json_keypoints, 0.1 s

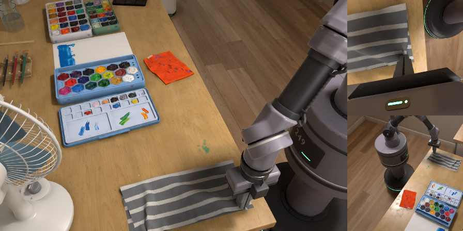R 439 143 765, 0 0 -100, -100 -4 0, 2. Camera 704 442 1480, -18 -65 -74, -96 27 0
{"arm": {"points": [438.9, 143.3, 884.6, 450.4, 143.9, 764.6, 428.3, 143.1, 764.5]}}

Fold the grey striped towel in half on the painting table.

{"arm": {"points": [436.4, 143.3, 884.1, 451.8, 143.8, 764.1, 421.6, 142.6, 764.0]}}
